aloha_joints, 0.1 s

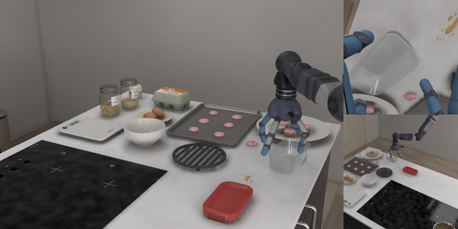R joints -66 25 80 0 -105 -33, 176 402 92, 0 0 -100, -15 99 0, 102, tips 0 -59 147, 111 0 132, 0 59 147, -111 0 133. Torso joints 589. Base. Camera -874 -301 651, 61 71 -35, 75 -66 -1
[-1.157, 0.431, 1.396, 0.004, -1.830, -0.570, 0.68, 0.000, -0.059, 0.147, 0.111, 0.000, 0.132, 0.000, 0.059, 0.147, -0.111, 0.000, 0.133, 0.589, 0.000, 0.000, 0.000]

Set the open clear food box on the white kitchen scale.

[-1.123, 0.467, 1.310, 0.004, -1.778, -0.618, 0.72, 0.000, -0.061, 0.147, 0.115, 0.000, 0.129, 0.000, 0.061, 0.147, -0.115, 0.000, 0.128, 0.589, 0.000, 0.000, 0.000]
